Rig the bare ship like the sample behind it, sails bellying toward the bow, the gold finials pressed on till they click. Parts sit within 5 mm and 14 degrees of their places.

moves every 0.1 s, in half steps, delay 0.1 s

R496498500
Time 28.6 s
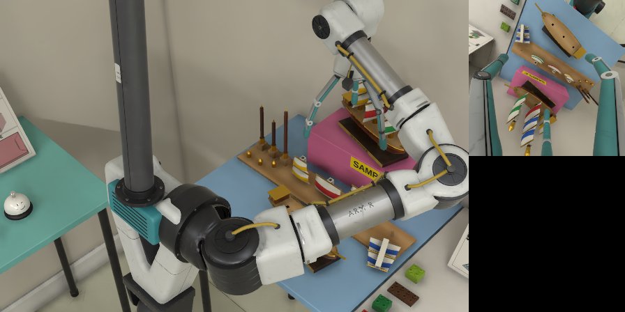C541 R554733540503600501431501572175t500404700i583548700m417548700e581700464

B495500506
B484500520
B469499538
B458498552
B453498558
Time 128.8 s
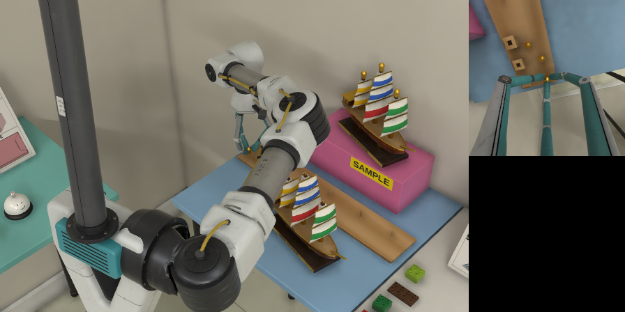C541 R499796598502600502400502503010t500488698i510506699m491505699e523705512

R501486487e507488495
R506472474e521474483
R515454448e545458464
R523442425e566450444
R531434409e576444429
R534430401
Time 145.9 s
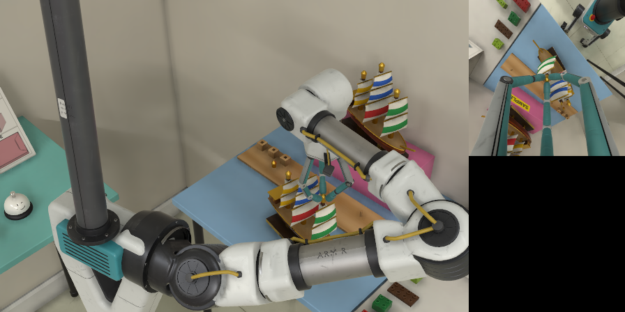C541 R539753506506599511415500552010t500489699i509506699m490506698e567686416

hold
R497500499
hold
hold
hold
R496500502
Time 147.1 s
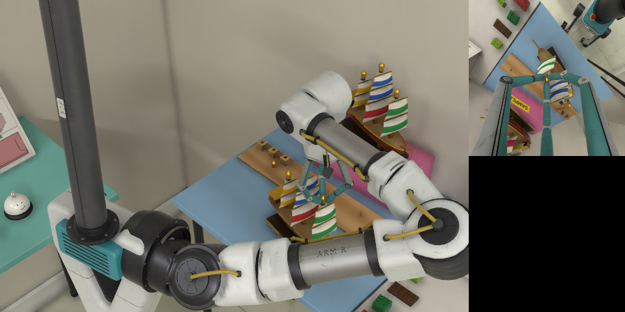C541 R538755506506599511415500552010t500489699i510505699m490506698e567686416

R497488499
hold
R496490500
hold
hold
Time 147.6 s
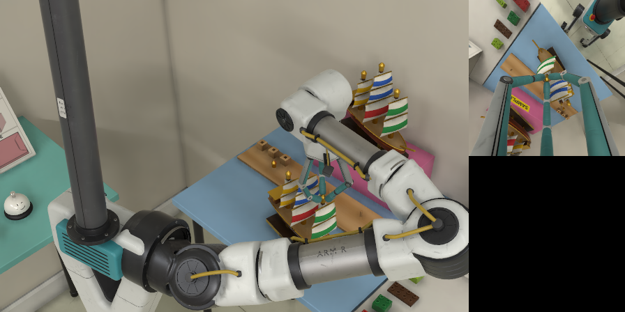C541 R538753506506599511415500552009t500489699i510505699m490506698e567686416

hold
R497500499
R497504499t500505498i493496497m507495497
Rt500502499i498499499m502498499
R497502499t500499500i501500500m499500500
Rt500499500i501501500m499501500
Rt500498500i502501500m499501500
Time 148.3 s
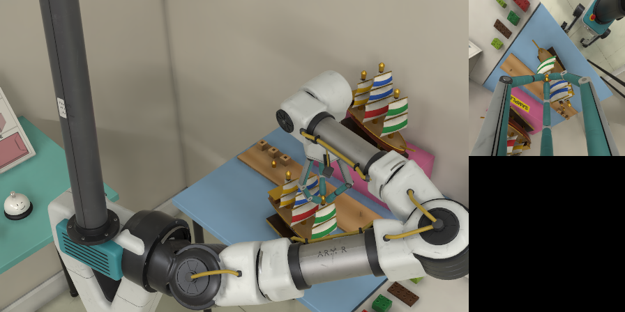C541 R539754506506599511415500552012t500488699i511506699m489506699e567686416

Rt500498500i502501500m498501500
Rt500495500i504503500m496502500
Rt500495500i504503500
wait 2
Rm499501500
Rm499501501
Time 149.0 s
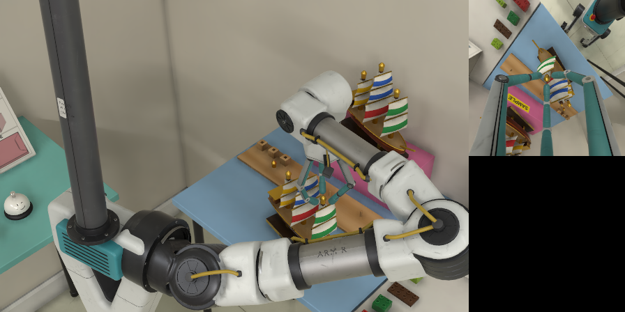C541 R539754506506599511415500552024t500481699i516509699m484509699e567686416

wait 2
R496478500
R494454502
R491422515500498500500e487464510
R485406532m501500500
R474428567497494499500t500504499i495497499m506496498
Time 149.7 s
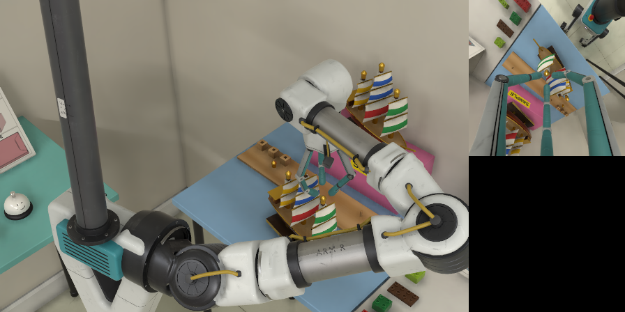C541 R538746507506599511415500552025t500481699i516509699m483510700e566683417

R466466599496492500500t500501500i500500501m501499500
R461514618496490500500t500503500i496498499m505497499e481464621
R460546621496490502500t500498501i502501501m497502501e481482625
R462566616496490502500e483498620
R465574612498490501500e482510618
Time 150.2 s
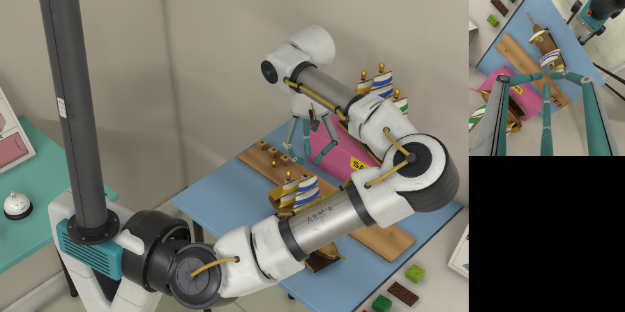C541 R531744528505600508412501547020t500483699i514508699m486508699e561673438

R466576610498490501500
R463574609498490501500
R465574608498490501500
R466576610498490501500
R466578610498490501500e462546611
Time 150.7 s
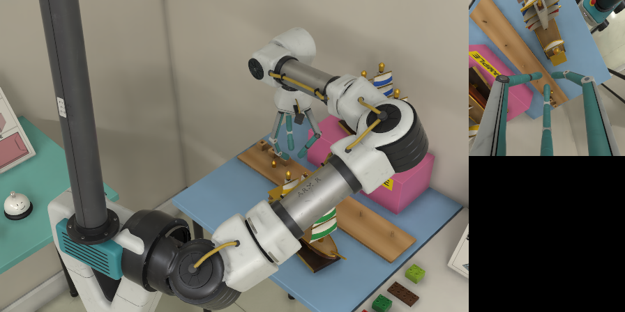C541 R524761552504600504408502540023t500482700i515509700m484509699e556676464

R466580610500490500500e455548610
R464580606500490500500e451552605
R465582603498490501500e447560600
R467584596498492501500e445566597
R469586587498492501500e445570586
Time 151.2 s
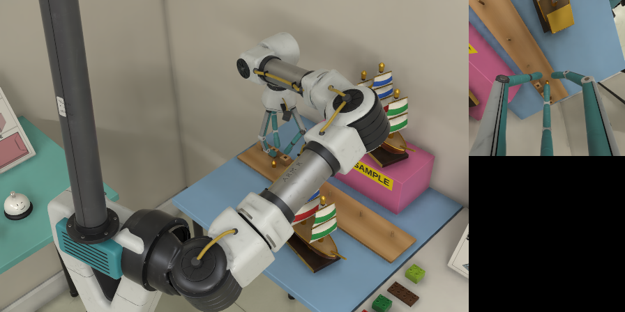C541 R518778575503600502406502533023t500482700i515509700m484509699e546686488

R478580561e462562559
R485564537e475546539
R494540516e492530516
R495518504
hold
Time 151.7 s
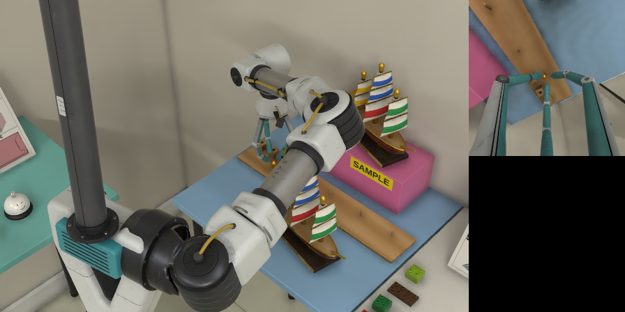C541 R514792585502600501405502530023t500482700i515509700m484509699e537697500

hold
hold
R497514499
R497530499
R497540499
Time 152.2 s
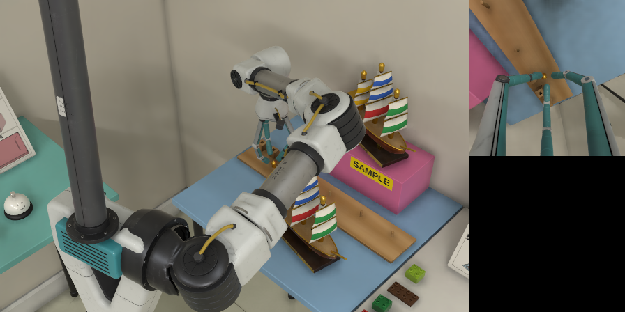C541 R514794585502600502405502531023t500482700i515509700m484509699e538698500

R498536501
hold
R496508500
hold
Rt500503500i497498500m502499500
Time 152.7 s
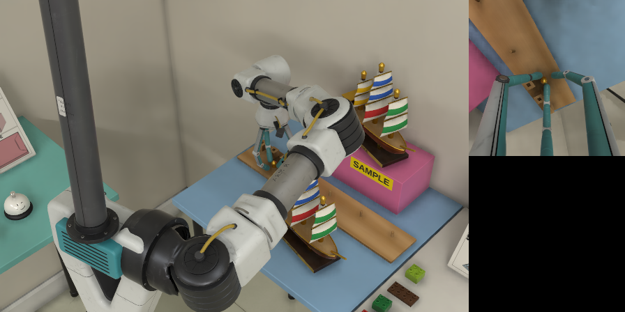C541 R514800585502600502405502531023t500482700i515509700m484509699e538702501

R497498499t500503499i496498499m504498499
Rt500503499i496498499
Rt500501500i499499500m501500500
Rt500502500i497498500m502499500
Ri498499499
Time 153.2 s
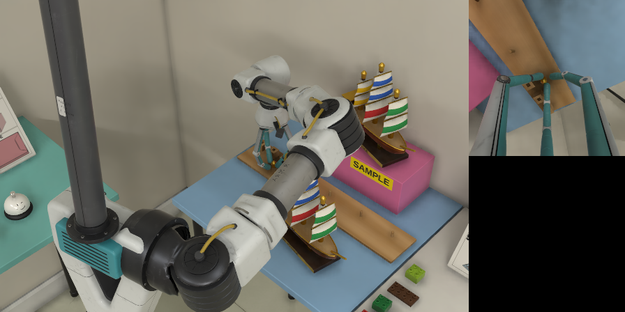C541 R514800585502600502405502531017t500485699i512507699m487508699e538702501

Rt500502499i497499499m503498499
Rt500503499i498499499
hold
Rt500502500m502497499
hold
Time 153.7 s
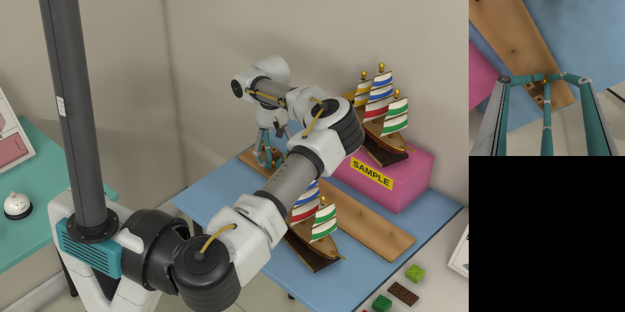C541 R514800585502600502405502531012t500487699i508505698m488508699e538702501

hold
R497496497
R491494495
R486494488t500501500i501500501m501498500
R483496485
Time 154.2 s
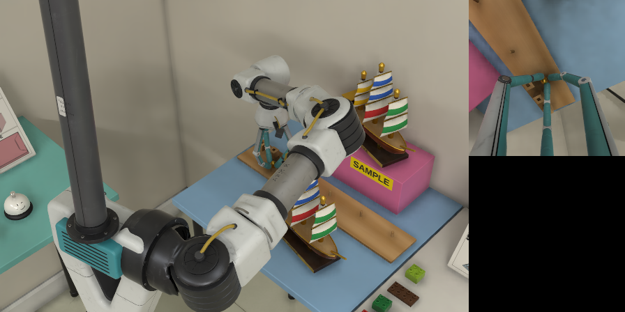C541 R514799585502600502405502531012t500486699i508505698m488508699e538702501

R486500486i501501501m500498500
R490502491t500501500m500499500e498496501
Rt500500499i499500499m501500500
Rt500499500i500500499m500501500
Rt500498500i501501500m499501500
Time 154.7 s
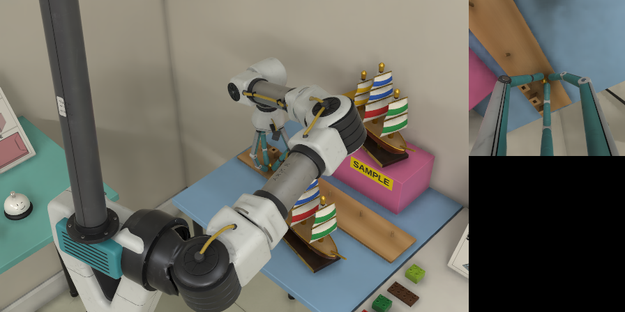C541 R512800583502600502405502531014t500486699i508505699m487508700e538700501

Rt500497500i503501500m498501499
Rt500497500i503502500m497501499
Rt500497500i506503500m497501500
Ri505503501
R501498502i504502501
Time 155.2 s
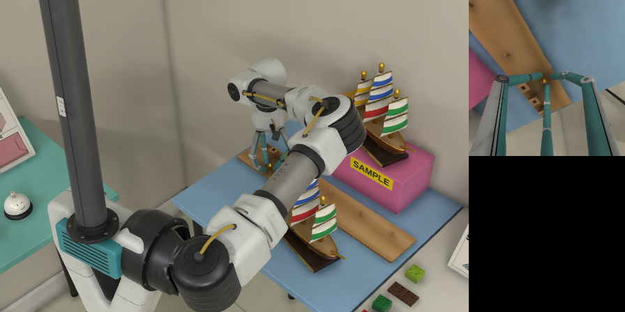C541 R512800583502600502405502531022t500481699i513508698m484510699e538700501

R505496507i502501501
R506496508
R504496505
hold
hold
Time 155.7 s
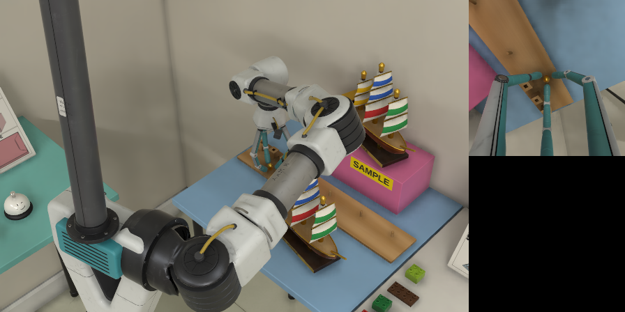C541 R513800584502600502405502530025t500481699i516509700m484510699e538701501

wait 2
Rt500505500i496497500m504497500
R497498499
Ri495497500
R497500499t500504500i496498500m504498500
Rt500503499i495498498m504498499
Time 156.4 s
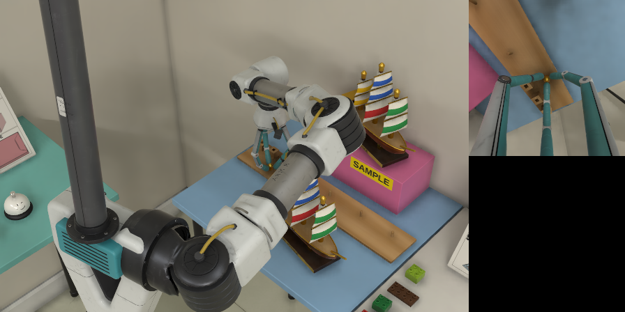C541 R513800584502600502405502531015t500486699i512506700m488507699e538701501

Rt500501500i498499500m501499500
Rt500502499i496498499m503498499
Rt500507498i491495497m509495497
Rt500508497i489494496m511494496
R497498499
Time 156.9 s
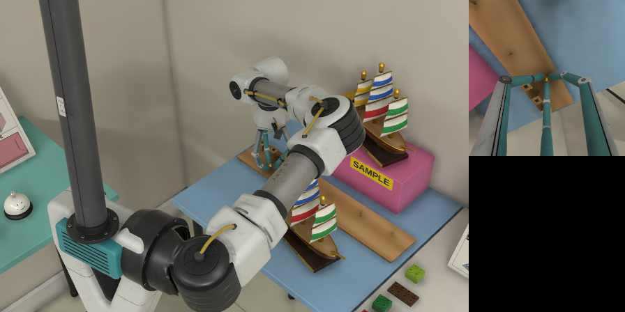C541 R513800584502600502405502531011t500488699i510505699m489506699e538701501

R497494499
R497486499
R497480499
R497474499
R497478499
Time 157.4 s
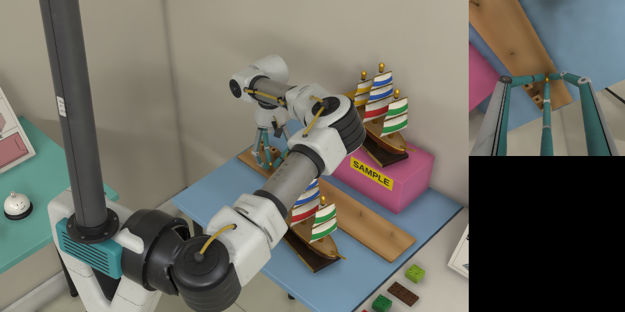C541 R513798584502600502405502531010t500489698i509505699m489506699e538700501

hold
hold
hold
R500478494
R501456482
R508428458e527454461
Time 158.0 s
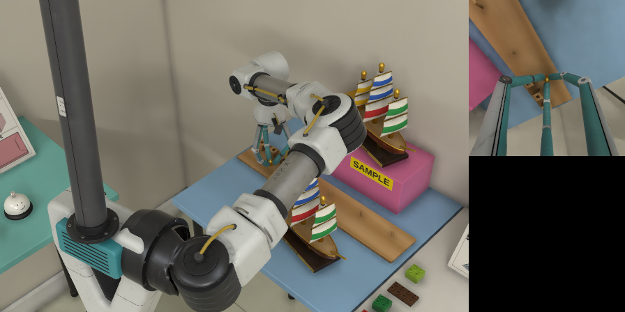C541 R513795584502600502405502531010t500489698i509505699m489506699e538699500

R514414431e540442440
R522406413500498500500e548436423
R524406401
R524408397
R523410395
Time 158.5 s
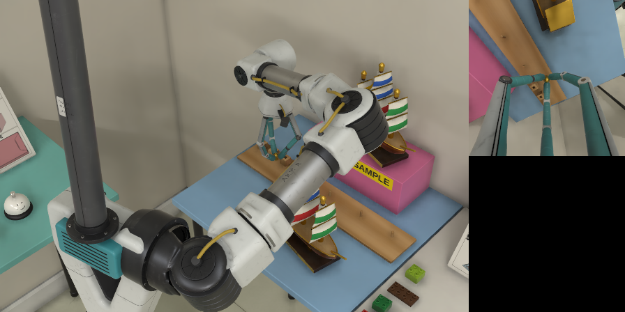C541 R517779570502600502405501530010t500489698i509505699m489506699e547687487

R521410394e541454401
R522410393e535458398
R522410391e531460394
R523412389498498501500
R525412388
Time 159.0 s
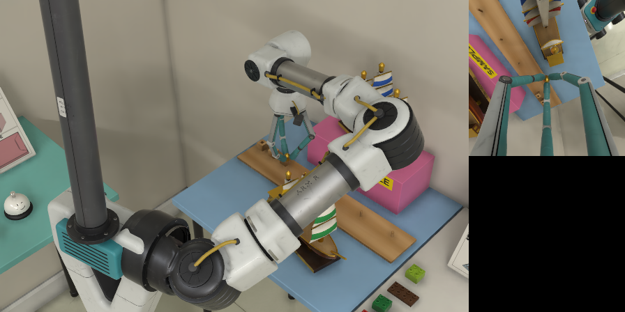C541 R523760548502600503405501530010t500489698i509505699m489506699e556677465

R523412390
R523420395497498499500
R520434403e514494405
R514466429
R506494456t500506499
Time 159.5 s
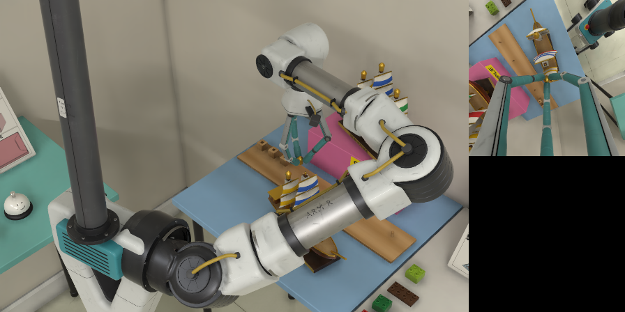C541 R528743525502600503404501529010t500489698i509505699m489506699e561673441

R501508482
hold
hold
hold
hold
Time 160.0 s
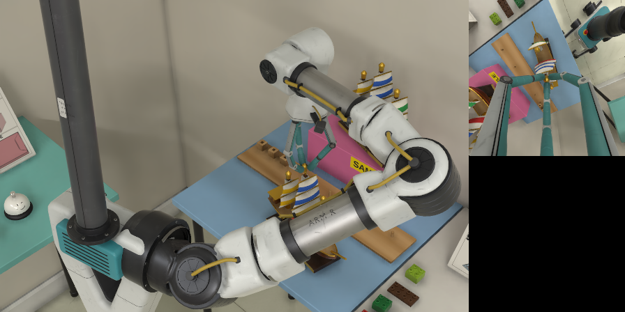C541 R530743520502600502404502528010t500488699i509505699m489506699e562674437

hold
hold
R498498501
R502500504
hold
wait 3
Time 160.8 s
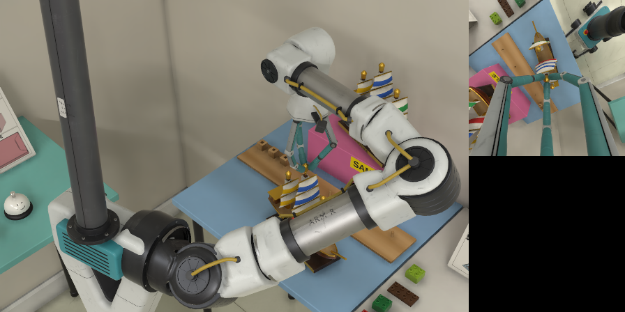C541 R530743520502600502404502528010t500488699i509505699m489506699e562674437

hold
R497498499
hold
Rm511493495
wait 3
R496502502
R496506502
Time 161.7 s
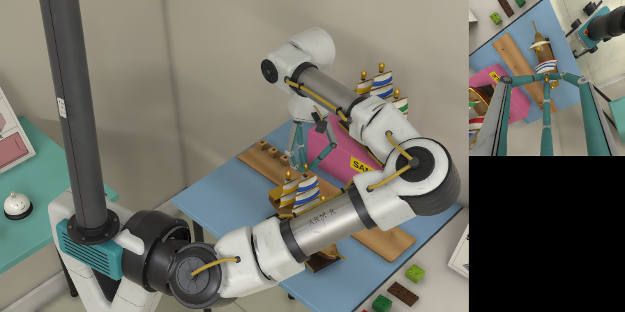C541 R530743520502600502404502528010t500488699i509505699m490506699e562674437

R496508500
R497508499
R497508499
R497506499
Rm510494496
